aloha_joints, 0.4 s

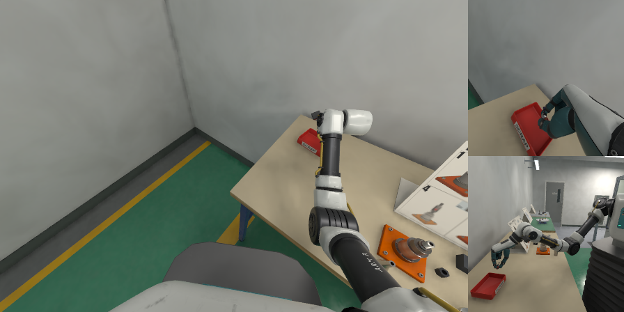R joints 38 6 83 4 -68 8, 664 -280 142, 26 5 -96, 96 -14 25, 1, tips 15 34 124, 16 55 126, 7 45 63, -10 43 56, -22 41 51. Torso joints 391. Base. Camera 75 7 628, 62 9 -78, 14 -99 0
[0.655, 0.112, 1.451, 0.071, -1.185, 0.144, 0.01, 0.015, 0.034, 0.124, 0.016, 0.055, 0.126, 0.007, 0.045, 0.063, -0.010, 0.043, 0.056, -0.022, 0.041, 0.051, 0.391, 0.000, 0.000, 0.000]

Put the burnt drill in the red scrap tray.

[0.687, 0.072, 1.099, -0.224, -0.781, 0.128, 0.00, 0.016, 0.045, 0.121, 0.018, 0.043, 0.122, 0.007, 0.045, 0.063, -0.010, 0.043, 0.056, -0.021, 0.041, 0.051, 0.391, 0.000, 0.000, 0.000]
